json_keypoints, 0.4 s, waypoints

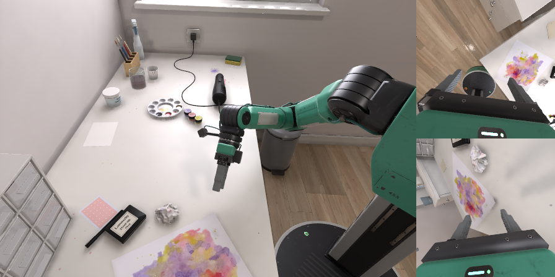R 354 -423 91, 63 36 -68, -59 -34 -73, 70. L 645 -1 345, 0 0 -100, 0 -100 0, 110. Camera 683 -133 675, -51 -53 -67, -74 68 2
{"right": {"points": [278.1, -466.5, 172.7, 380.5, -407.4, 123.3, 327.2, -438.1, 57.8]}, "left": {"points": [644.8, -1.4, 465.0, 644.7, -66.2, 344.9, 644.5, 63.8, 345.1]}}

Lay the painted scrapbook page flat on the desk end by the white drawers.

{"right": {"points": [276.2, -467.9, 199.9, 378.5, -408.5, 150.7, 325.2, -439.0, 85.1]}, "left": {"points": [644.6, -1.4, 465.0, 644.7, -66.3, 344.9, 644.5, 63.7, 345.1]}}
